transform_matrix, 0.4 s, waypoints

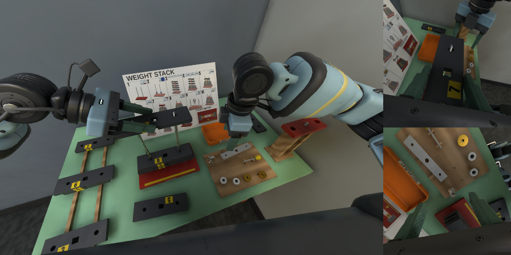R 440 -160 184, 0 0 -100, -98 19 0, 74. L 453 75 278, 17 -83 -53, -98 -20 0, 56. Base. Head -7 49. Camera 203 -9 519, 65 -8 -75, -12 -99 0
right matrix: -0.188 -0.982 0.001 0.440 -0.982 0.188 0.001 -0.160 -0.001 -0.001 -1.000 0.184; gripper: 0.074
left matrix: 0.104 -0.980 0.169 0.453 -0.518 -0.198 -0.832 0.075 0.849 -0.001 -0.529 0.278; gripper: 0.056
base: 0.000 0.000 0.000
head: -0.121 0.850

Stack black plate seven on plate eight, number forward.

right matrix: -0.188 -0.982 0.003 0.439 -0.982 0.188 0.001 -0.160 -0.001 -0.003 -1.000 0.184
left matrix: 0.104 -0.980 0.168 0.454 -0.510 -0.197 -0.837 0.078 0.854 0.002 -0.520 0.157; gripper: 0.046
